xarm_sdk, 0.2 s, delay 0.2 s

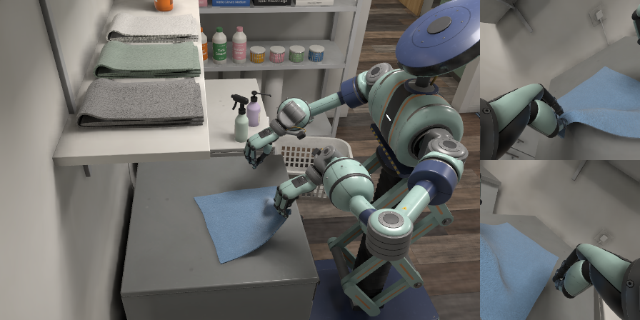R 530 -49 117, 15 3 -99, 96 23 16, 0, tips 14 45 121, 22 51 126, 3 48 124, -13 51 121. L 471 171 115, 15 3 -99, -96 -23 -15, 0, tips 20 -43 122, 21 -59 126, 4 -51 124, -12 -50 122. Camera 721 1072 1036, -9 -78 -62, -99 10 2
right.set_servo_cartesian([530.0, -48.8, 116.9, 171.0, 0.2, 103.4])
right.set_gripper_position(0)
right.move_thumb(14.4, 44.6, 121.2)
right.move_index(22.2, 51.5, 126.0)
right.move_middle(3.4, 47.5, 123.9)
right.move_ring(-12.9, 51.2, 121.2)
left.set_servo_cartesian([471.3, 171.4, 115.2, -171.1, -0.2, -76.4])
left.set_gripper_position(0)
left.move_thumb(20.3, -43.3, 122.1)
left.move_index(20.8, -59.1, 126.0)
left.move_middle(3.7, -51.2, 124.1)
left.move_ring(-12.5, -50.0, 121.9)

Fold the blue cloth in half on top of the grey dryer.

right.set_servo_cartesian([523.1, -45.4, 107.0, 172.6, 0.1, 102.2])
right.set_gripper_position(393)
right.move_thumb(13.6, 14.5, 123.6)
right.move_index(22.9, 78.1, 128.2)
right.move_middle(2.2, 74.4, 126.4)
right.move_ring(-12.4, 75.1, 122.3)
left.set_servo_cartesian([468.2, 173.6, 106.9, -171.9, -0.2, -76.4])
left.move_thumb(19.9, -69.7, 107.9)
left.move_index(19.7, -35.3, 116.0)
left.move_middle(4.7, -43.4, 120.0)
left.move_ring(-12.5, -48.8, 121.9)
